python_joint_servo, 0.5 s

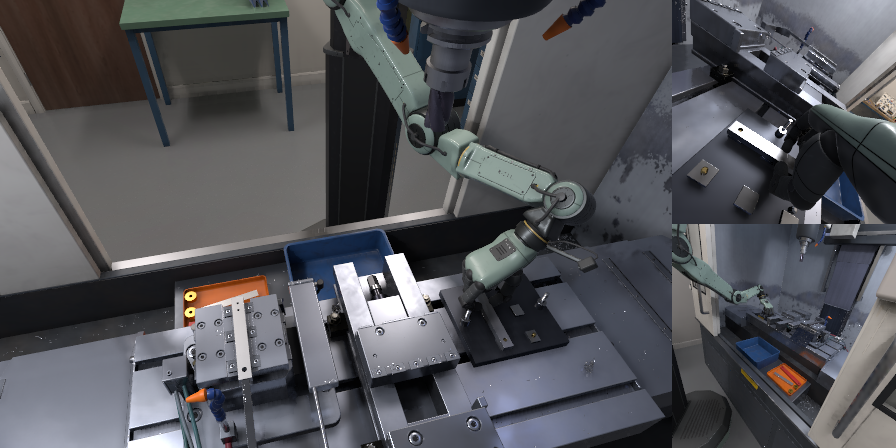R joints -58 52 51 -40 -109 100, 549 505 977, 8 3 -100, 62 -78 3, 8, tips 24 36 130, 26 72 131, 8 54 75, -13 52 67. Torso joints 669. Base. Camera 1119 414 1730, -64 -26 -73, -39 92 2
arm.servo_j([-1.020, 0.905, 0.884, -0.701, -1.895, 1.751])
arm.gripper.move(0.008)
arm.move_thumb(0.024, 0.036, 0.130)
arm.move_index(0.026, 0.072, 0.131)
arm.move_middle(0.008, 0.054, 0.075)
arm.move_ring(-0.013, 0.052, 0.067)
torso.move(0.669)
base.move(0.000, 0.000, 0.000)

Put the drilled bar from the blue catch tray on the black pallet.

arm.servo_j([-1.019, 0.902, 0.886, -0.701, -1.892, 1.750])
arm.gripper.move(0.019)
arm.move_thumb(0.023, 0.028, 0.129)
arm.move_index(0.024, 0.081, 0.130)
arm.move_middle(0.008, 0.053, 0.081)
arm.move_ring(-0.013, 0.050, 0.072)
